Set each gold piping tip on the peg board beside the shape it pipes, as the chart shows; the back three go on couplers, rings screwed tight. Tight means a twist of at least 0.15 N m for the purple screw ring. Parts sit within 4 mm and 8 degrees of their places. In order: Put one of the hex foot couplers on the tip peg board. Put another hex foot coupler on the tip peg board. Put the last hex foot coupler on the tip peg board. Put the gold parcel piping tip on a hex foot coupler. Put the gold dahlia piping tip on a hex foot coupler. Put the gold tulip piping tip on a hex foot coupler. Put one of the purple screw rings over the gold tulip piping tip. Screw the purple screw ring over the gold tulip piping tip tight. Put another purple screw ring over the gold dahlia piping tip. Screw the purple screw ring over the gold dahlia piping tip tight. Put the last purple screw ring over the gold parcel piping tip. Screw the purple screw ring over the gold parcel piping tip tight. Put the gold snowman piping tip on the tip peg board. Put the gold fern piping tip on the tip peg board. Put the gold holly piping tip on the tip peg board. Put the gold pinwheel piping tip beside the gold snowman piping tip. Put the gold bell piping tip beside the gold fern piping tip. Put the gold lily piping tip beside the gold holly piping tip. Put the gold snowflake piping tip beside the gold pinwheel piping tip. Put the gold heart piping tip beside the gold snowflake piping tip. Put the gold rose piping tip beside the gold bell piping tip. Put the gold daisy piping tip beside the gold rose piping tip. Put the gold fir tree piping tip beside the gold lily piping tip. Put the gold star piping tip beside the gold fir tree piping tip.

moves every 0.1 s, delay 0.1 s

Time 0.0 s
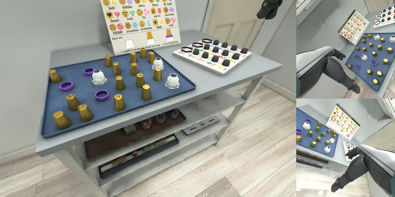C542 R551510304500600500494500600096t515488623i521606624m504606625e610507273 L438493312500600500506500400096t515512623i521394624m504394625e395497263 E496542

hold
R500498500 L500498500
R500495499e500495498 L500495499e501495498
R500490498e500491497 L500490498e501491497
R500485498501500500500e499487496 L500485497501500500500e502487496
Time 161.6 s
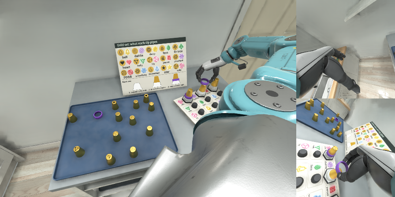C546 R578615396500600500403500525038t515519624i521572625m504571625e594542328 L373494259500600500579500438096t515512623i521394624m504394625e398502199 E448546

R501518502
R500514501
R500510501e497506501
R500508500
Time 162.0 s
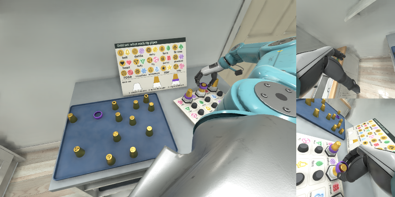C546 R578622396500600499403500525038t515519624i521572625m504571625e590545332 L373494259500600500579500438096t515512623i521394624m504394625e398502199 E448546

R500507500
R499507500
R499506500e498506501
R500504501
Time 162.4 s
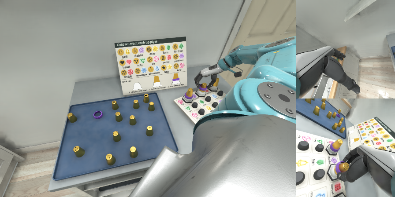C546 R579625396501600500403501525038t515519624i521572625m504571625e589547333 L373493259500600500579500438096t515512623i521394624m504394625e399501200 E448546

hold
hold
hold
hold
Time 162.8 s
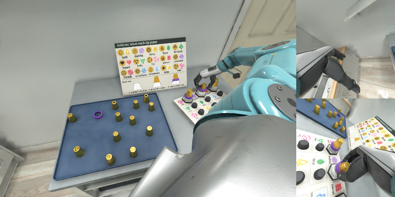C546 R578626397500600500403501525038t515519624i521572625m504571625e589548333 L373494259500600500579500438096t515512623i521394624m504394625e398502200 E448546

hold
Re504506494
Re506511491
Re505516490
Re506521489
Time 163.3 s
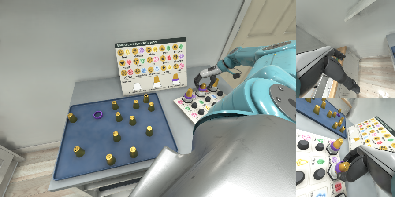C546 R579626397500600500403501525038t515519624i521572625m504571625e589548333 L373494259500600500579500438096t515512623i521394624m504394625e398502200 E448546

Re503519491
R500500500500500500500e501515494
Re500514494
Re499514495
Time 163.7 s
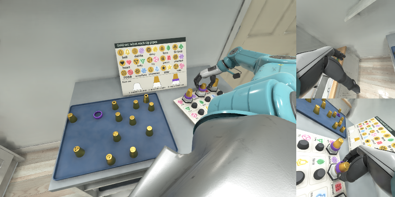C546 R578626397500600500403500525038t515519624i521572625m504571625e591556329 L373494259500600500579500438096t515512623i521394624m504394625e398502199 E448546

Re498515496
Re497515496
Re496515497
R500501499
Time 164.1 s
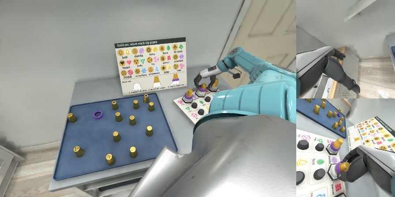C546 R578626397500600500403500525038t515519624i521572625m504571625e589564327 L373494259500600500579500438096t515512623i521394624m504394625e398502200 E448546

R501501499
R502502499e498504499
R501502499
R500503500
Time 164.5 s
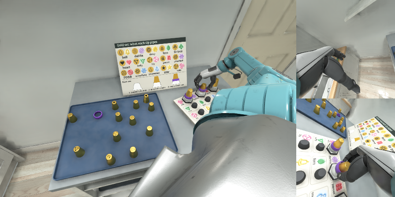C546 R579627396500600500403500525038t515519624i521572625m504571625e589565327 L373494259500600500579500438096t515512623i521394624m504394625e398502200 E448546

R500503500
R500503500
R501503499
R501503499
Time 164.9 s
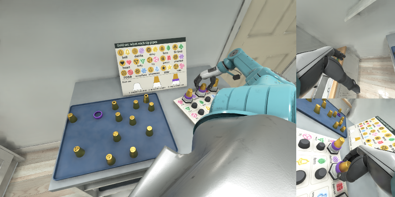C546 R579628396500600500403500525038t515519624i521572625m504571625e588566327 L373494259500600500579500438096t515512623i521394624m504394625e398502200 E448546

R500503500
hold
hold
hold
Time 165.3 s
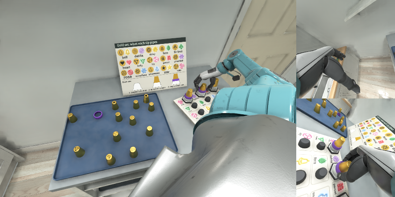C546 R579629396500600500403500525038t515519624i521572625m504571625e588566327 L373494259500600500579500438096t515512623i521394624m504394625e398502200 E448546

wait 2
Re503491501
Re505485502
Re504484503
Re503486503
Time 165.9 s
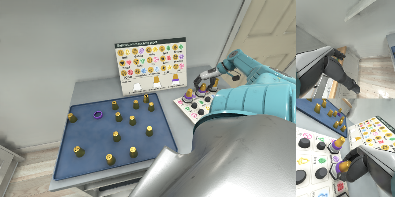C546 R579629396500600500403500525038t515519624i521572625m504571625e589563328 L373494259500600500579500438096t515512623i521394624m504394625e398502200 E448546

R500501499500501500500
R500501499500505500500
R500501499500510500500
R500501500500514500500
